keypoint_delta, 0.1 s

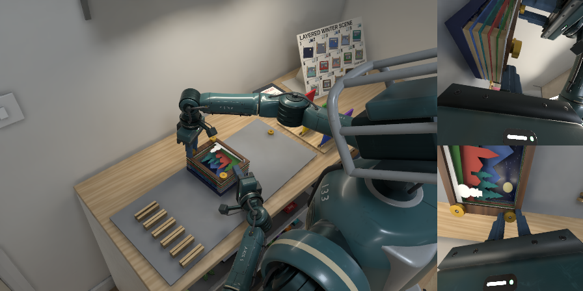R -68 796 806, 0 100 0, -41 0 -91, 24. L 81 800 728, -28 5 96, -1 -100 5, 0. Base. Camera 1694, 2 69 72, 100 -3 0

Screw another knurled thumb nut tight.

R500500501512500483488499513 L500504500499501500499510499
